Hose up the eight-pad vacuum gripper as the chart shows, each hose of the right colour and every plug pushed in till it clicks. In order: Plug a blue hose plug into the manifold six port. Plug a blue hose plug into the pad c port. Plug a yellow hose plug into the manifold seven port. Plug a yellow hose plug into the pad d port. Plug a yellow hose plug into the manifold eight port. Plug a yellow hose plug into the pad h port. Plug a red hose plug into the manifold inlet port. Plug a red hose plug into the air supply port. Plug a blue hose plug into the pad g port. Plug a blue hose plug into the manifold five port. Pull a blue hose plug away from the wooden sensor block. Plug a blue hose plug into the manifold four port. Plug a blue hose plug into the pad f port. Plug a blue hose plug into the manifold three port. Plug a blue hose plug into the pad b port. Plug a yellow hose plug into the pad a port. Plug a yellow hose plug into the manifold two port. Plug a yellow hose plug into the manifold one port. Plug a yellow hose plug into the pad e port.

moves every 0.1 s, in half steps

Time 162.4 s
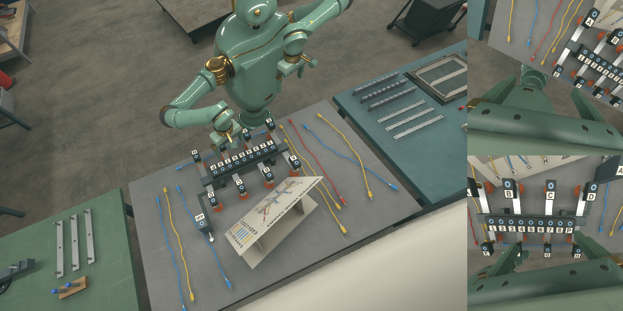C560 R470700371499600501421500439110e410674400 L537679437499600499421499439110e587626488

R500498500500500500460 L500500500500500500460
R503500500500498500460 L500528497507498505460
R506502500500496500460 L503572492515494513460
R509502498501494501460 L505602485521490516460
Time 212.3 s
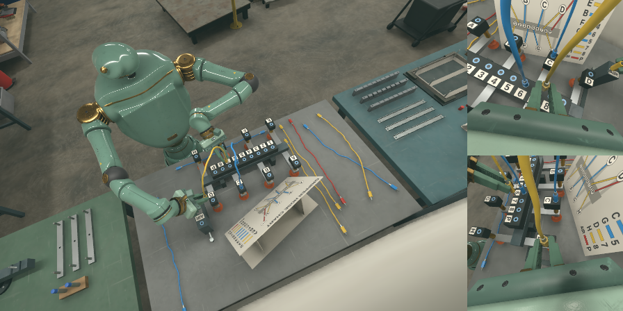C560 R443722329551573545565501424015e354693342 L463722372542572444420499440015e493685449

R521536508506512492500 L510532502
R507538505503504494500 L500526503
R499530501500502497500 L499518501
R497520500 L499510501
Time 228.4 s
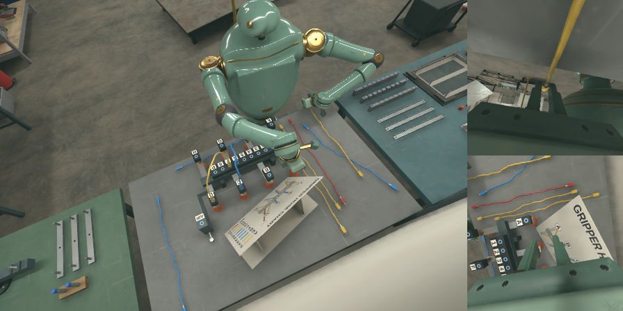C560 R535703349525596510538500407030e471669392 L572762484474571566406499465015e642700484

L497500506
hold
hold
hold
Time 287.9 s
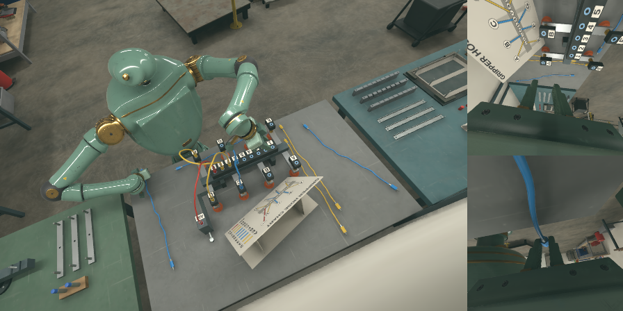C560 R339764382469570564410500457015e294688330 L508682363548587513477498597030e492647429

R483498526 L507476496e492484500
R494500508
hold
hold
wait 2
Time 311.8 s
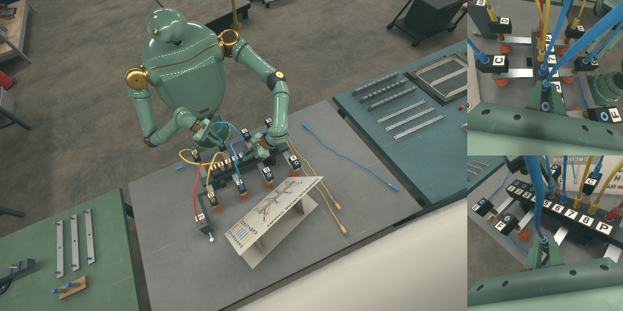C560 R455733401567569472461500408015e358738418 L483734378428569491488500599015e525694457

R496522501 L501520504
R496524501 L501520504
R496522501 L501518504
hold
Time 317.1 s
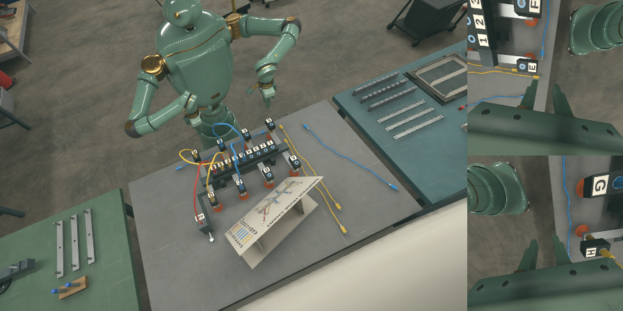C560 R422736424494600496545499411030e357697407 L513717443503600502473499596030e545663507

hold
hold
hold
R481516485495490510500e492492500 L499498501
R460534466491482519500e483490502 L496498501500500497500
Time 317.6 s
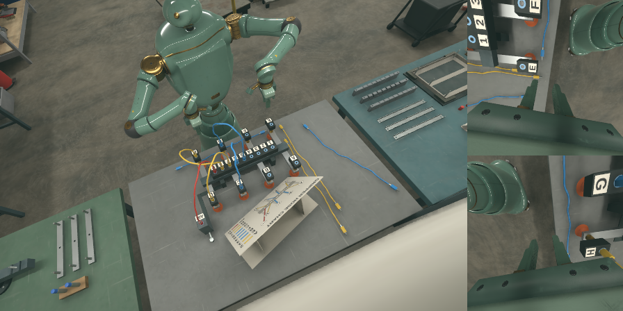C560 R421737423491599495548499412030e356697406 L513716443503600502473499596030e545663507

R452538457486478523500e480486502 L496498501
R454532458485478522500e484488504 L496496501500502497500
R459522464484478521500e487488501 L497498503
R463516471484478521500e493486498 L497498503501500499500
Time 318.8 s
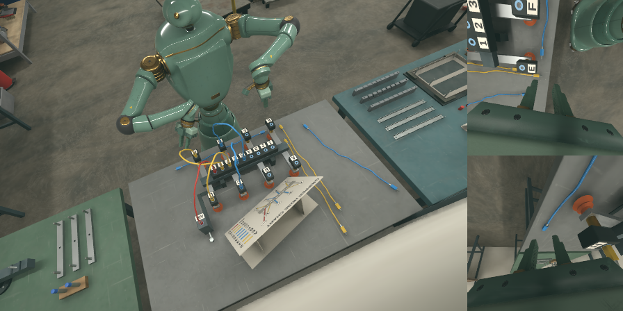C560 R400747405466578448583499445030e354687405 L511715443509600504474499597030e543660505

R480524478484484509500e491510505 L496498501
R484538477491490505500e487522509 L497498500
R488536484 L497498500501500499500
R491524490499498501500 L500500500
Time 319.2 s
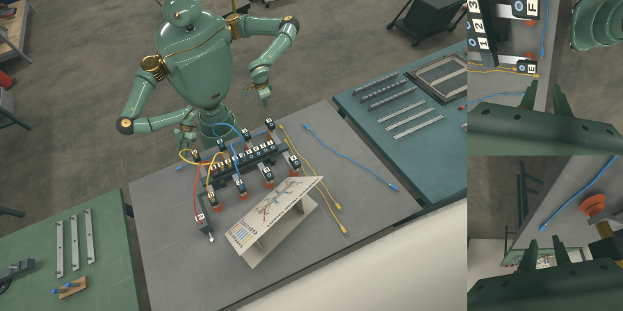C560 R396754400467570437589500453030e351690406 L510715443510599504474499597030e542659504

R494512497
R497504500
hold
hold
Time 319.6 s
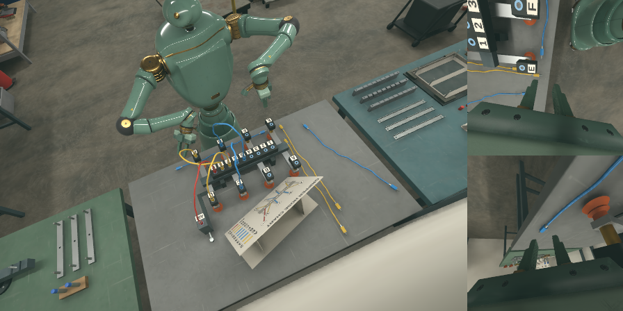C560 R395755399467570436589500454030e350691407 L510715443510599504474498597030e542659504

R490518477499506499512
R477538454500510497500
R471548448501508499500
R472548455500506500500
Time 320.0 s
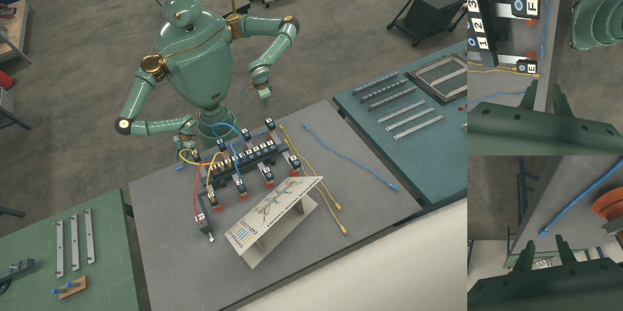C560 R391762391464570439586499449042e346693409 L510715443510599504474498597030e542659504

R480540469
R485530481
R491520490
R495510494
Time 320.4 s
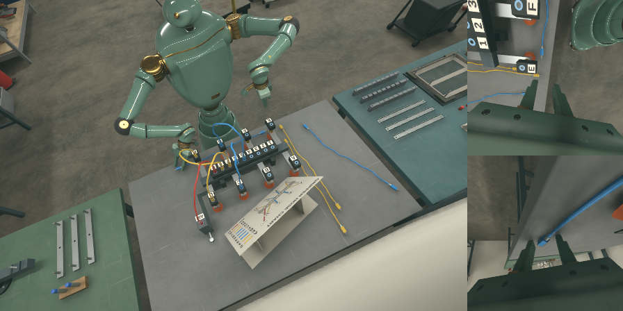C560 R388769386463570439585499448042e345695410 L510715443510599504474498597030e542659504

R497504497
hold
hold
R499502499500500500460
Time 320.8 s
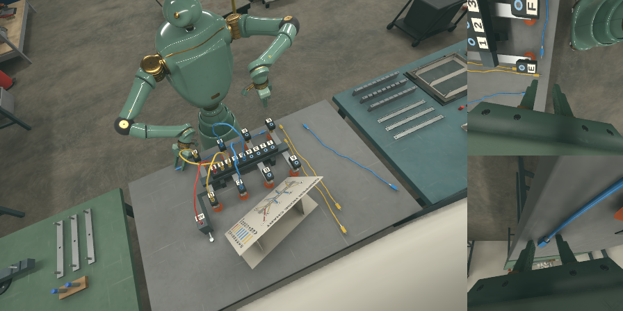C560 R388770386463570439585499448042e344695411 L510715443510599504474498597030e542659504

R499502499500500500460
R497502500500500500469
hold
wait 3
R499504499501500499500
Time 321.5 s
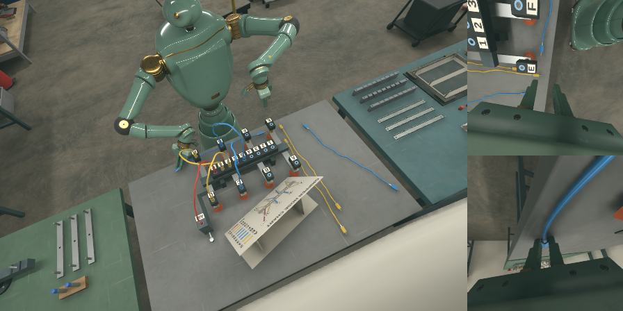C560 R388769386463570438586499448015e344695411 L510715443510599504474498597030e542659504

hold
hold
hold
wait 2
R461480487503506497500 L494502497499502499500
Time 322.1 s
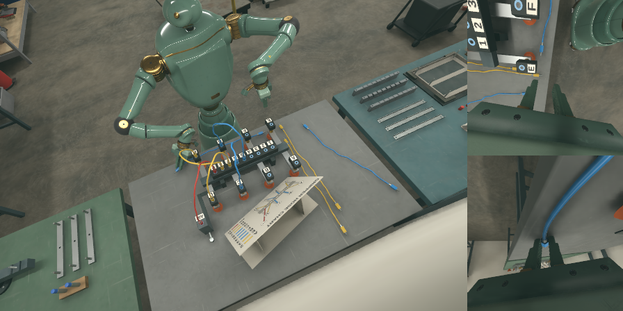C560 R387769386464570439585499448015e344695411 L510715443510599504474499597030e542659504

R423460473509514495500 L492506494500502497500
R404456463509518492500 L489508497
R401466460509518492500 L490510498502500496500
R403470459510518493500 L494512497
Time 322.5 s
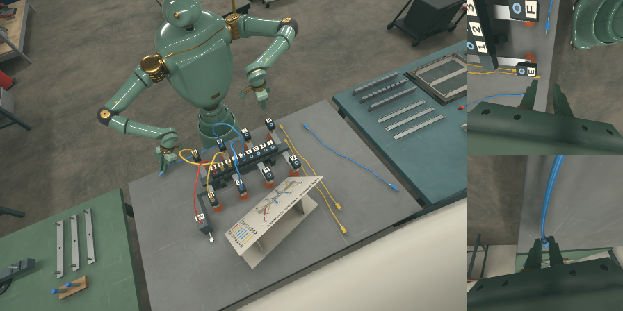C560 R369762379461576448579499439014e327686419 L508717442512599505475498597030e541660501

R403474462510518493500 L495510494500502497500
R400478464507518493500 L493510495500502497500
R395480466506518492500 L492512497500500497500
R398478463507518490500 L494512497500500497500
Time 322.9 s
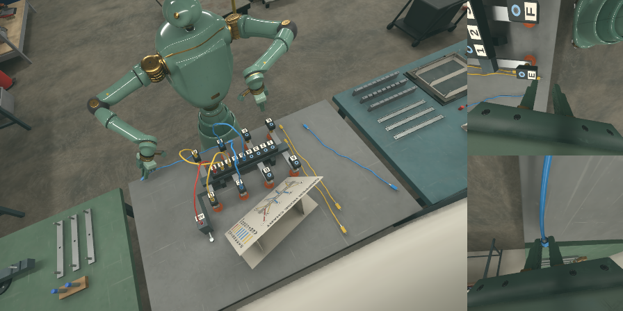C560 R344756369459582460568499427014e316679430 L507720441515599505476499597030e540661499

R400478459507518490500 L494510497502500496500
R401478460507518490500 L494510497502502496500
R400478464507518490500 L492508497500502497500
R401478466506516492500 L492510497500500497500
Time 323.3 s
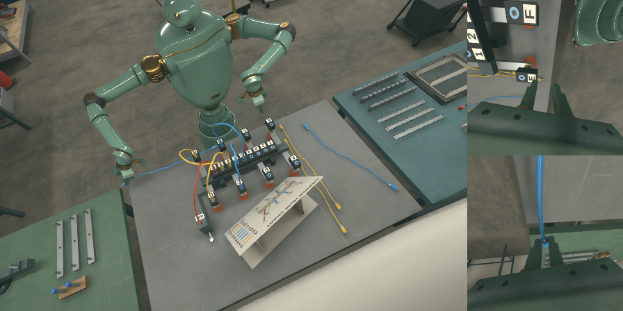C560 R323752361460587471558499418014e312676435 L505722440518598506476498597030e538662497

R400480464506516492500 L493510495500500497500
R403482462505518490500 L492510494500502497500
R403482462505518490500 L490510495500502497500
R401480460505518490500 L492510497500500497500
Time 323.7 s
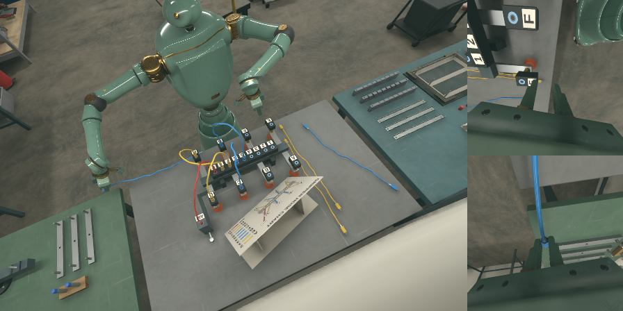C560 R301748352464591480546499411014e313676433 L503725438520598506477499597030e536663494

R405480462505518490500 L494508497500500497500
R425482471505514493500 L496506496500500497500
R450486481502510496500 L497506497
R475490490 L497504500501500499500
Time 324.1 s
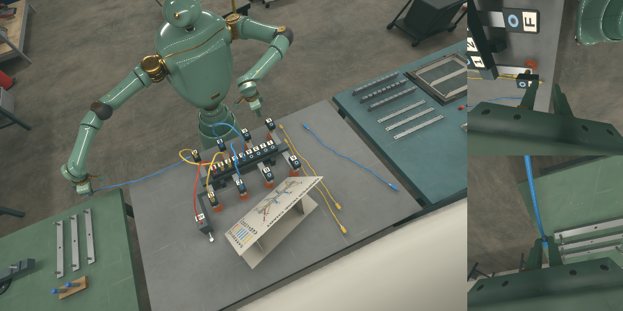C560 R287745347469594486537499407013e322680424 L502726437522597506477499597030e535663493

hold
hold
L501498501
hold
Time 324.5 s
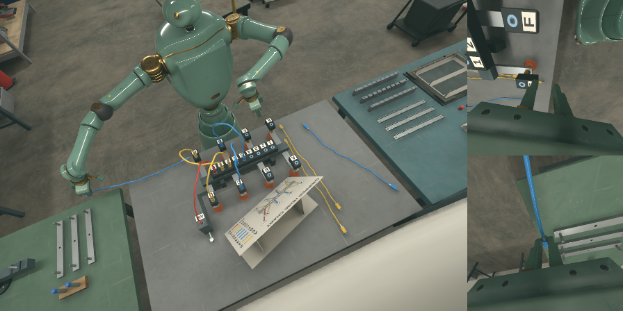C560 R287744347468594486538499407013e322680423 L502726438522597507477498597030e534663492

hold
hold
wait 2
R501500501 B500499500
R503498503 B499498500
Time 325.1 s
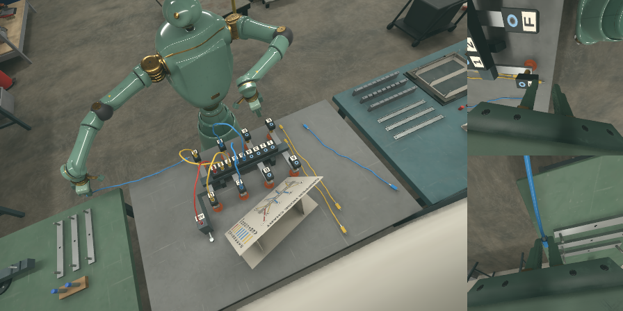C560 R287745347468594486538499407013e322680423 L502726438522597507477498597030e534663492

R501498504
R503498506 B499498501
R507498505 B499497501
R506500503501500499500 B499496501
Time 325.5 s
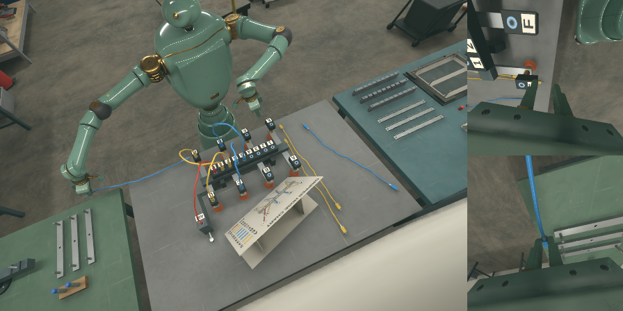C560 R287744347468594486538499407013e320679424 L502726438522597507477498597030e533663492

R504500504 B499496501
R505500506 B499495501
R507498507500502500500 B499495501
R510498507 B499494501
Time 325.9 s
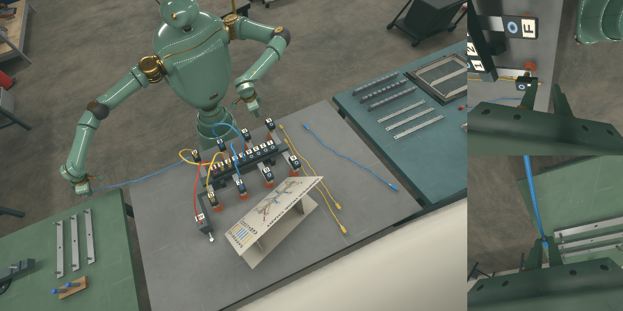C560 R287744347468594486538499407013e317679424 L500726437522597507477498597030e531663492

R510500507 B499494501
R508500506 B498494501
R510498507 B498493501
R511498509 B498492501
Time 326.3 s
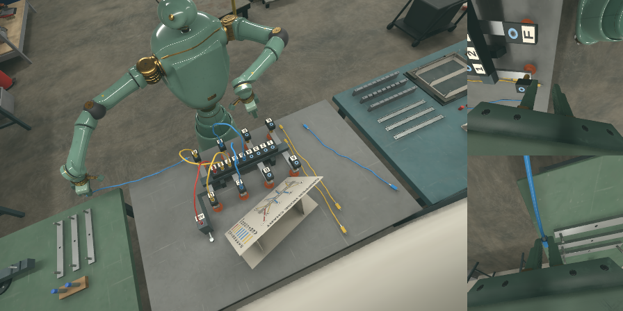C560 R287745347468594486537499407013e313678424 L498726436522597507476498597030e529663491

R512500508 B498492502
R512500510 B498492502
R514498512500502500500 B498491502
R515498511 B497491502
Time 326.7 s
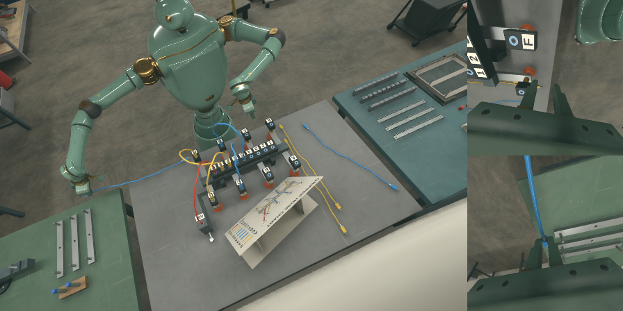C560 R287744347468594486538499407013e308677425 L494726436522597507476498597030e525663491

R514500509 B497491502
R512498510 B498490501
R515498511 B497489502
R515500511 B497489502
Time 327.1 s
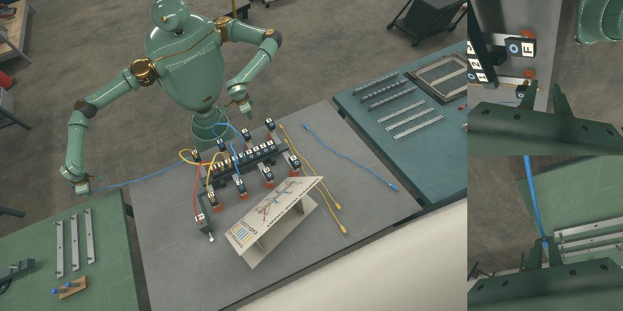C560 R287744347468594486538499407013e303677425 L491726434522597507475498597030e521663490

R515500513500502500500 B497489502
R518498514 B497488502
R519498512 B497488502
R516500512501502499500 B497488502
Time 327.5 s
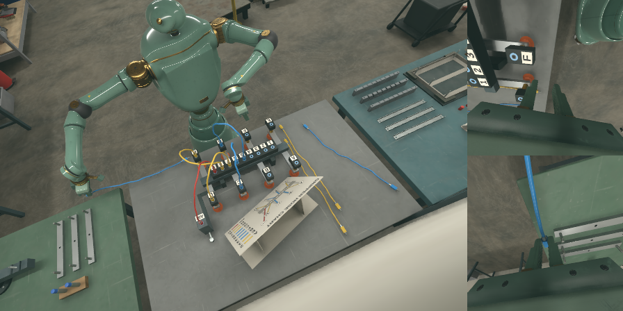C560 R287744347468594486538499407013e297676424 L486726433522597507475498597030e517663489

R519500515 B497487503
R519500515 B496487503
R521498514 B496487502
R519498515 B497486502
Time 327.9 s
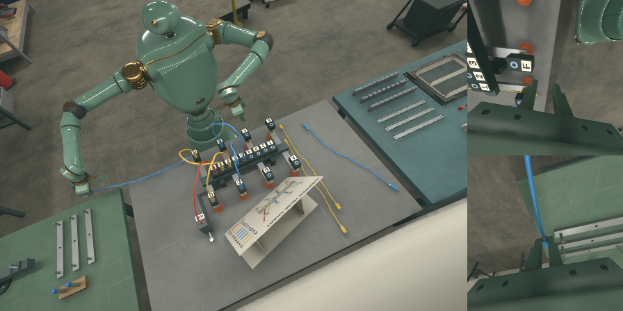C560 R287744347468594486538499407013e291675423 L481726432522597508474498597030e511663488

R519500515500502500500 B497486503
R521500514 B496486503
R522498515 B496486503
R522498518 B496485503
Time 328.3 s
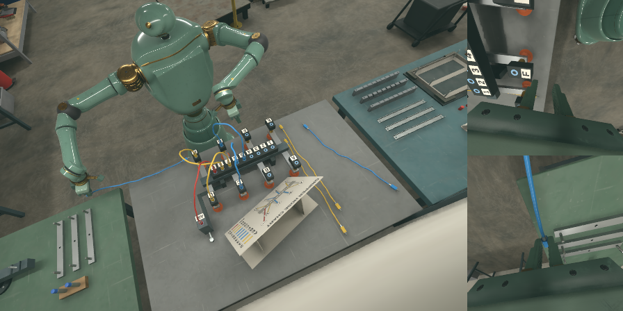C560 R287744347468594486538499407013e285674422 L476726430521597508473498596030e506663486

R522500515501502499500 B496485503
R522500515 B496485503
R523498517 B496484503
R523498517500502500500 B496484503
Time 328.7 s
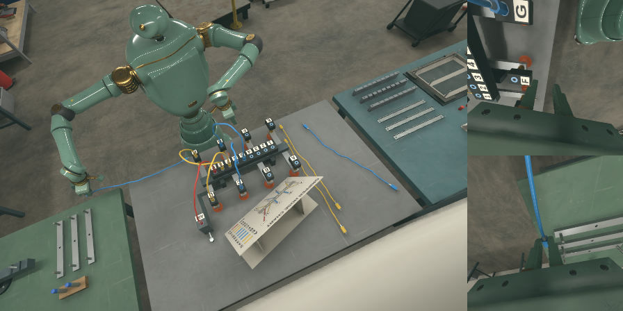C560 R287744347468594486538499407013e278674419 L470726429521597508472498596030e499663485

R523500517 B496484503
R523500517 B496484503
R523500517 B496484503
R525500518500502500500 B495483503
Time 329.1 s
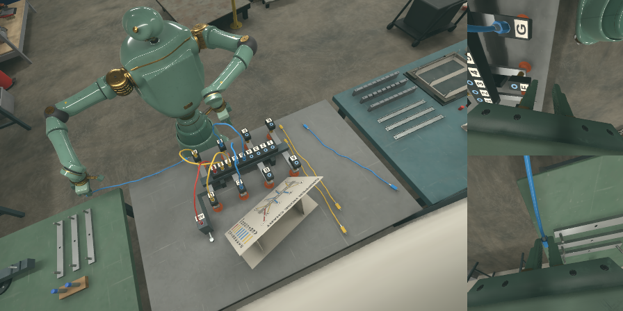C560 R287744347468594486538499407013e272673416 L464726427521597508471498596030e493663483

R523498517 B495483503
R523498517 B496484503
R525500518 B496484503
R528500518500502500500 B495483503
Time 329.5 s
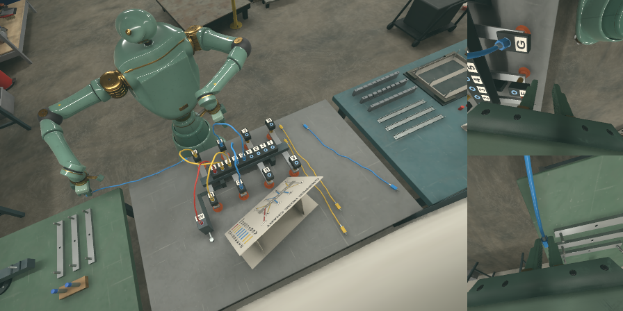C560 R286745347468594486538499407013e266673413 L458726425521597508470498596030e486663482

R525498518 B495482504
R522498518 B496483504
R523500517501502499500 B496483503
R528500518 B496483503
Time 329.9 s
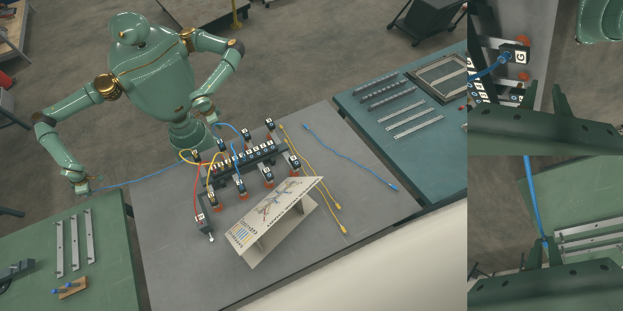C560 R286744347468594486537499407013e260673409 L452726423521597509469498595030e479663480

R525500518 B495483503
R525500518500502500500 B495482503
R525498518 B496482503
R526498517 B496483503
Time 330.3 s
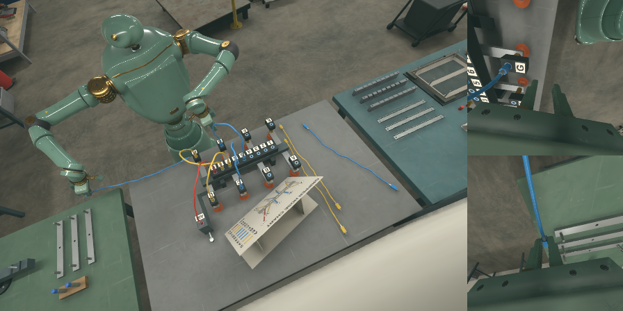C560 R286744347468594486537499407013e254673404 L445726421521597509469498595030e472663478

R528500518 B495483504
R526498520500502500500 B495483504
R522500518 B496483503
R523500517 B496483503
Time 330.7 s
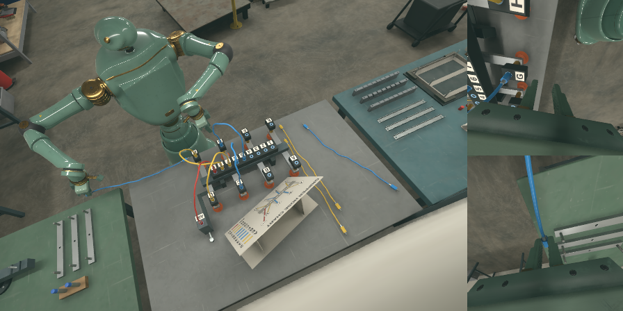C560 R286744347468594486537499407013e249674398 L440726419521597509468498595030e465663476

R525500515 B495483503
R525498518500502500500 B495483503
R523498519 B496484503
R526498517 B496484503
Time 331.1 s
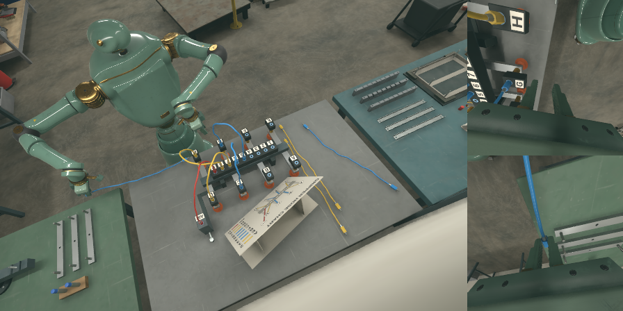C560 R286744347468594486537499407013e244674393 L433726416521597509467498594030e459663474

R525500515 B496484503
R523500517500502500500 B496484503
R522500518 B496484503
R523500517501502499500 B496484503
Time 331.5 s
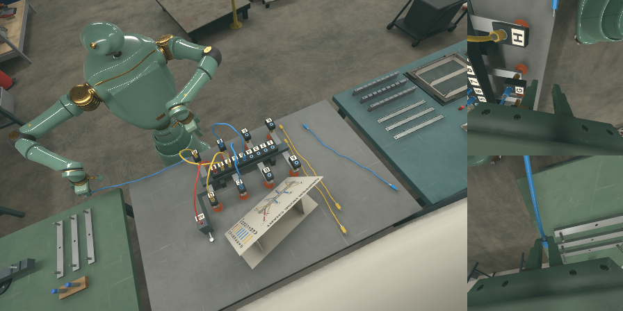C560 R286745347468594486537499407013e240676387 L428726414521597509466498594030e452663472

R523498517 B496484503
R522498515 B496485503
R522498515 B496485503
R522500515500502500500 B496485503
